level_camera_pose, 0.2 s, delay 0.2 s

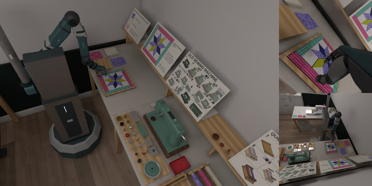R -267 1156 1201, 5 99 -10, 88 0 48, 30, tips 15 16 125, 15 79 126, 7 43 74. Base. Camera 1247, 5 75 66, 100 -7 0
R433789550505599490588500548030t500500500i500500500m500500500 B500500500

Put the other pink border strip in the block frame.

R430782561507599491582500557070t500472498i500527498
